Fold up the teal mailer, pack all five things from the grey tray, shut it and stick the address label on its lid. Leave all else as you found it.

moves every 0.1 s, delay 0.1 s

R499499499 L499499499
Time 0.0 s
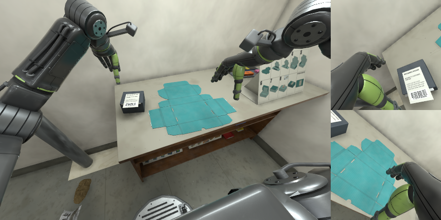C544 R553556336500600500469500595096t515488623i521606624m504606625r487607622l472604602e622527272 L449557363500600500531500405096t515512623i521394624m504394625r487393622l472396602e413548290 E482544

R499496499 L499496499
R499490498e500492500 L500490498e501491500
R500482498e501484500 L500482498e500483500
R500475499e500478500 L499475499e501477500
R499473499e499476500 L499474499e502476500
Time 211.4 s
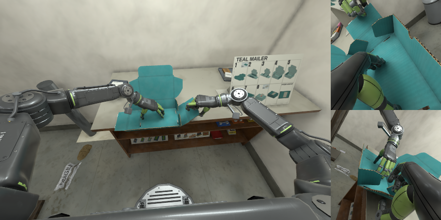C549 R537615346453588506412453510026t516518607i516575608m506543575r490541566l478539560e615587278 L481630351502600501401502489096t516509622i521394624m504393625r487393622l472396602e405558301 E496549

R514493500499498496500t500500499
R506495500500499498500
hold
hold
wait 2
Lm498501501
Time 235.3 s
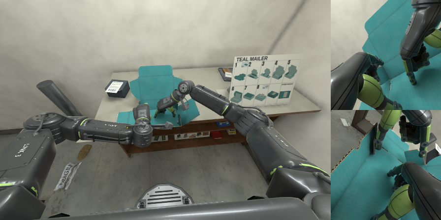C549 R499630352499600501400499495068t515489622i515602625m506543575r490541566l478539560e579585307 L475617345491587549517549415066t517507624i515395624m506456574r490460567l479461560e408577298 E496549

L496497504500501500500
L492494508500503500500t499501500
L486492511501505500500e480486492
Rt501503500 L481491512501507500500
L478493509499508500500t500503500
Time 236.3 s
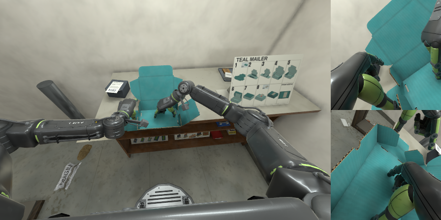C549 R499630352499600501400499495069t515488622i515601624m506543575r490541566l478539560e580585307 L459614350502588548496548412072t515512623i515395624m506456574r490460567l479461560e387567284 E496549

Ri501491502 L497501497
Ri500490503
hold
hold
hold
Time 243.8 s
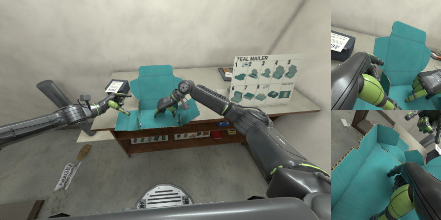C549 R499630353499600501400499494068t516489622i515601625m506543575r490541566l478539560e579585308 L454604351587547514512508401072t515512623i515395624m506456574r490460567l479461560e373560263 E496549

L514509503495502486500
L519512503495502486500
L520512503495501486500
L519512504496501487500
R503508498 L514511502497501491500
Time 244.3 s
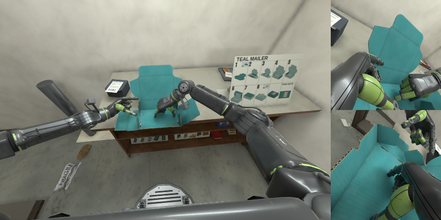C549 R499630353499600501400499494068t516489622i515601625m506543575r490541566l478539560e579585308 L462609353597523508509497400072t515512623i515395624m506456574r490460567l479461560e377568269 E496549

L507510500498500496500
L502505500499500499500
hold
hold
hold
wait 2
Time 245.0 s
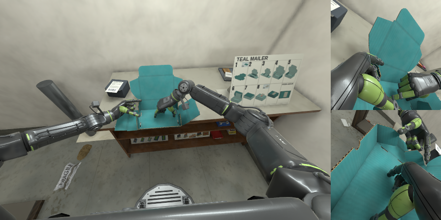C549 R499630352499600501400499494068t516489622i515601625m506543575r490541566l478539560e580585307 L465613353598517507508494400072t515512623i515395624m506456574r490460567l479461560e379572271 E496549

L502499499
hold
hold
Ri501491502
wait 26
Ri500491502
L500499500
L499500501499500500500
L499501500498500500500
L500502497498500500500
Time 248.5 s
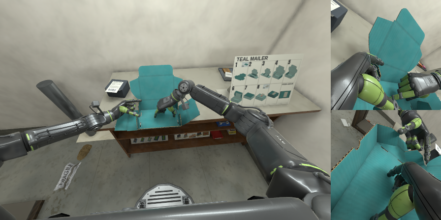C549 R499630352499600501400499495068t516489622i515601625m506543575r490541566l478539560e580585307 L464613354598517507508493401072t515512623i515395624m506456574r490460567l479461560e379572272 E496549

L500503495498500500500
L500502494
L500501493499500500500
L501501493498500500500
L501501494i499500500
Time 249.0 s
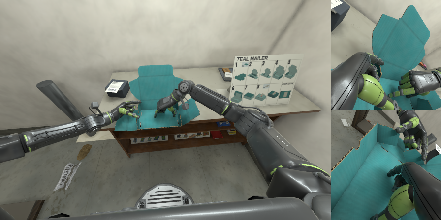C549 R499630352499600501400499495067t516489622i515601625m506543575r490541566l478539560e579585307 L464614351598517506508490401072t515512623i516394624m506456574r490460567l479461560e379572270 E496549

L502501493498500500500
L502501493
L501502493
L501502492499500500500i498500500
L501502492
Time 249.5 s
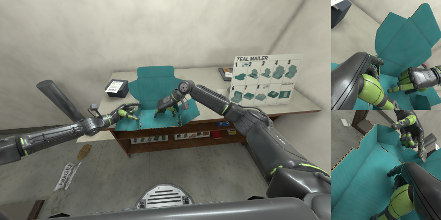C549 R499630353499600501400499494067t516489623i515601625m506543575r490541566l478539560e579585308 L464614348598517506508488401072t515512623i516394624m506456574r490460567l479461560e377572268 E496549

L501502494
L501502497502500501500i498501499
L501502499504500501500
L500502501504500500500i498500499
L500502503504500500500t499500500
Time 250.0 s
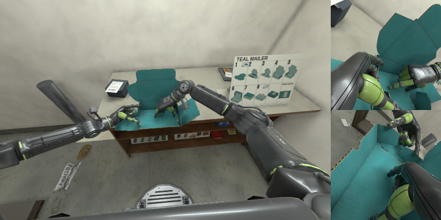C549 R499630353499600501400499494067t516489623i515601625m506543575r490541566l478539560e579585308 L464615346598517506508491401071t516512623i515396624m506456574r490460567l479461560e377574266 E496549

L501502505504500500500i498501500
Ri501491502 L501502505503500501500i498503501
L501502504t496499500i498504501
L500501503i498505501
L500501501500500500500t495499500i499504501
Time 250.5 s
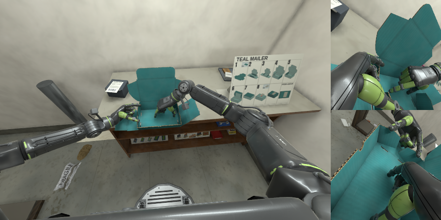C549 R499630353499600501400499495067t516489623i515601625m506543575r490541566l478539560e579585308 L464616348598517507508497400070t518512623i515399625m506456574r490460567l479461560e378576267 E496549

Lt495500500i499503501
L501502500t495500500i500503501
Lt495500500i500503501
Lt494500500
hold
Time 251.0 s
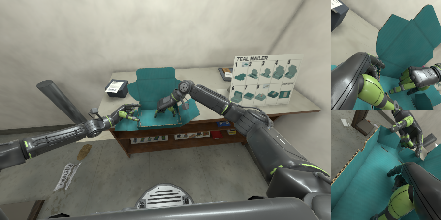C549 R499630353499600501400499495067t516489622i515601625m506543575r490541566l478539560e579585308 L464616349598517507508497400067t517512623i515404626m506456574r490460567l479461560e378576267 E496549

hold
Lt493501499i499500500
hold
Li499499499
Li499498499
Li500498499
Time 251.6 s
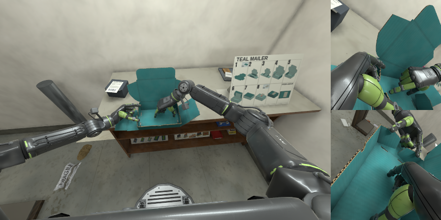C549 R499630353499600501400499495067t516489623i515601625m506543575r490541566l478539560e579585308 L464616349598517507508497400067t516512623i515405626m506456574r490460567l479461560e378576267 E496549

Lt493501499
Li500499500
hold
Li499501500
Lt493501498
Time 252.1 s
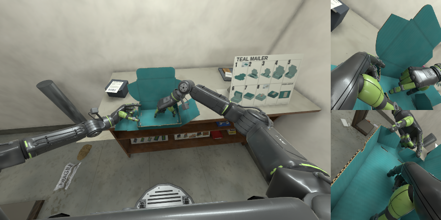C549 R499630353499600501400499495067t516489623i515601625m506543575r490541566l478539560e579585308 L464616349598517507508497400068t516512623i516403626m506456574r490460567l479461560e378576268 E496549

Lt493500498
hold
Lt492499499i500501500
Lt494498500i500501501
Lt495497501i500502501
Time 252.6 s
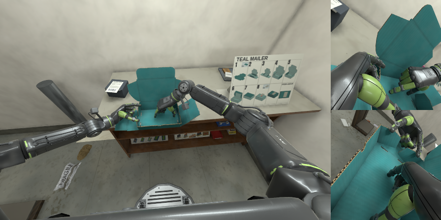C549 R499630353499600501400499495067t516489622i515601625m506543575r490541566l478539560e579585308 L464616349598517507508497400066t514511622i516404626m506456574r490460567l479461560e378576268 E496549

Lt494497500
Lt492497500i499502500
L501503499502500501500t493498500i499501500
L501504499503500501500t494499500i499500500
L501505499t494500499i499499500
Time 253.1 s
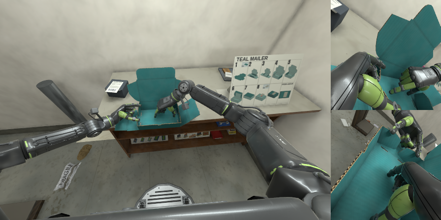C549 R499630353499600501400499495067t516489623i515601625m506543575r490541566l478539560e579585308 L464616349598517507508498400061t515507624i515405626m506456574r490460567l479461560e378576267 E496549

L501506500502500500500
L501505500502500501500t493501499
Li499498499
hold
Lt492501499i499497499
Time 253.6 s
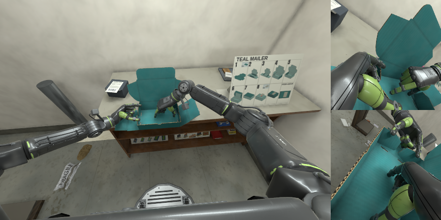C549 R499630353499600501400499495067t516490623i515601625m506543575r490541566l478539560e579585308 L464616349598517508508500400060t517506624i516405626m506456574r490460567l479461560e379577268 E496549

Li499497499
Lt491501499
Ri500491502 Lt494495502i499503501
L500505500t497491501i499506501r500499499
Lt498485501i499513501m500500497r500500497l500500498
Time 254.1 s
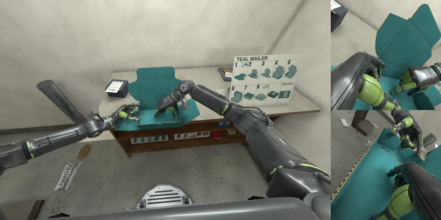C549 R499630353499600501400499495067t516490623i515601625m506543575r490541566l478539560e579585308 L464616349598517508508500400058t517503625i516404626m506456574r490460567l479461560e379577268 E496549

Lt499477499i500522500
L501503501t499470497i500529498m500500497r500500497l501500497
L501502501t499483498i500516498m500500497r500500497
Lt498503500i499497500m500500497r500500497l501499498
Lt498517501i499485501m500500497r500500497l500500498
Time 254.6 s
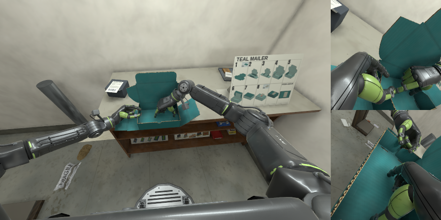C549 R499630353499600501400499494067t516490623i515601625m506543575r490541566l478539560e579585308 L464618349598518508508500400012t517472624i517434626m506456570r490460562l479461556e379578268 E496549

Lt498519501i499483501m500500497r500500497l500500498
Lt497517501i499485500m500500497l500500498
Lt496514500i499488499m500500497r500499498l500499498
Lt494512499i498491499m500500499r500498499l500499499
Lt494510499i499493499m500500501r499498500l500500501
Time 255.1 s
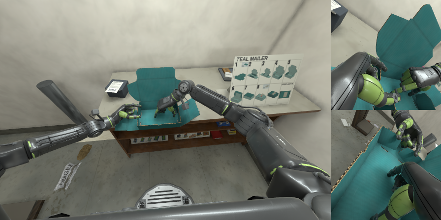C549 R499630353499600501400499495067t516490623i515601625m506543575r490541566l478539560e579585308 L464617350598517508508501400040t522490626i517414627m506456565r490460559l479460553e379577268 E496549

Ri501491502 L500505499i498494499m500500503r500499502l500500502
Lt493508499m500500504r500500503l500501503
Lr500501503
Li498496499m500500503l501501502
Lt493506499r500500502
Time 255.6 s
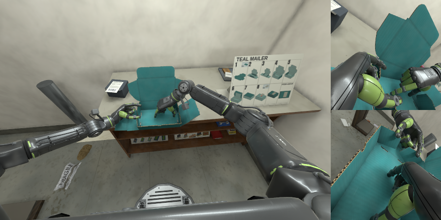C549 R499630353499600501400499495067t516490623i515601625m506543575r490541566l478539560e579585308 L464616350598517508508501400047t523495625i517409626m506456569r490459562l478460556e379577268 E496549

Lm500500502r500500502l500500501
Ll500500501
Li498498500
Lm500500501r500500501
Ll500500501
Lt492505500
R503509498 L501506499499500500500
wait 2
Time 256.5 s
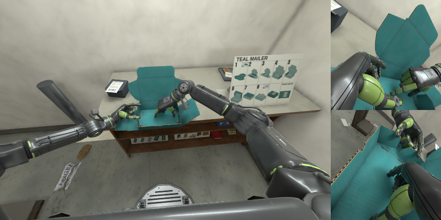C549 R499630353499600501400499495067t516490623i515601625m506543575r490541566l478539560e579585308 L464616350598516508508501400050t523497626i517407626m506456572r490459565l479461558e379577268 E496549

hold
L501505498t493503499i498500499
L501499498498500501500t493502499i498500500m500500499r500500499l500500499
L501494499496500501500
L501490500497500500500t494503500i498499500
L501488501498500499500t497503500
R503509498 L500491501t499503499i500497499m500500503r500500502l500500502
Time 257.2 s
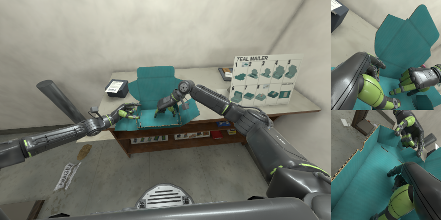C549 R499630353499600501400499495067t516490623i515601625m506543575r490541566l478539560e579585308 L464614349598518507508497400052t516499625i515407626m506456572r490459564l478461558e378575268 E496549

L500496500
L501499499
hold
hold
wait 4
L503498500t500502500i500499500
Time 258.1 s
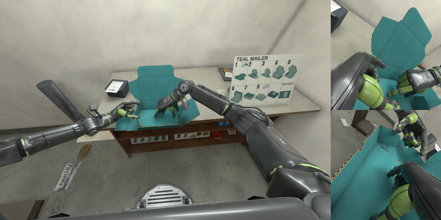C549 R499630353499600501400499495067t516490623i515600625m506543575r490541566l478539560e579585308 L464612349598517507508496400057t515502624i515404625m506456574r490459566l478461559e378574268 E496549

L505497501500500501500
hold
hold
hold
hold
hold
hold
hold
hold
hold
hold
hold
hold
hold
hold
hold
hold
hold
hold
hold
Ri500491502
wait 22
L501500500499500500500
L501501501498500500500
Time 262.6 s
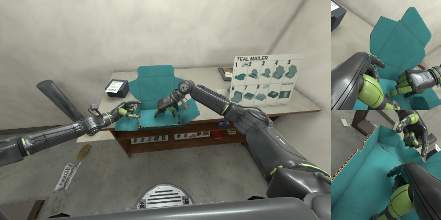C549 R499630353499600501400499494067t516490623i515600625m506543575r490541566l478539560e579585308 L465612350598518507508496400059t515504624i515403625m506456574r490459566l478461559e378574268 E496549

L500503503497500500500
L499504503497500500500
L499503501497500500500
L501502498497500500500
L501501495497500500500
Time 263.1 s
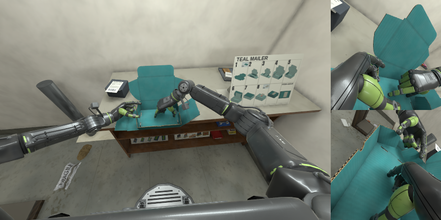C549 R499630353499600501400499494067t516490623i515600625m506543575r490541566l478539560e579585308 L464614351598518506508490401059t515504624i515403625m506456574r490459566l478461559e378572270 E496549

Ri501491502 L501501494
L501502494498500500500
L501502494498500500500
L501502494498500500500i499500500
L502502494
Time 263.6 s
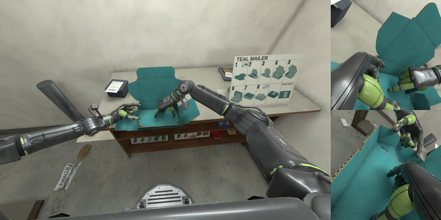C549 R499630353499600501400499495067t516490623i515600625m506543575r490541566l478539560e579585308 L465615348598518505508487401059t515504624i516403625m506456574r490459566l478461559e378572269 E496549

L502502495500500500500i498500500
L502502496502500500500
L501502498504500501500i498500500
L501502499504500501500
L501502502504500500500
